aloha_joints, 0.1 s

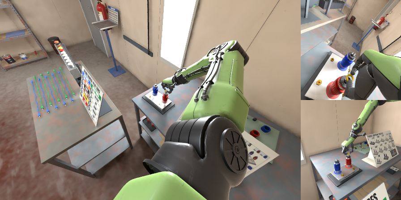R joints -55 95 77 4 108, 379 -615 986, 0 0 -100, 96 -27 0, 7, tips 18 31 107, 18 61 108, 6 45 64, -10 42 57. Torso joints 859. Base. Head -52 50. Camera 97 -61 1610, 40 -51 -77, -79 -61 0
[-0.959, 1.665, 1.336, 0.073, 1.883, 0.08, 0.018, 0.031, 0.107, 0.018, 0.061, 0.108, 0.006, 0.045, 0.064, -0.010, 0.042, 0.057, 0.859, 0.000, 0.000, 0.000, -0.909, 0.873]

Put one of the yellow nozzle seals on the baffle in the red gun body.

[-0.959, 1.665, 1.338, 0.070, 1.882, 0.00, 0.018, 0.034, 0.105, 0.019, 0.057, 0.106, 0.006, 0.045, 0.064, -0.010, 0.042, 0.058, 0.857, 0.000, 0.000, 0.000, -0.909, 0.873]
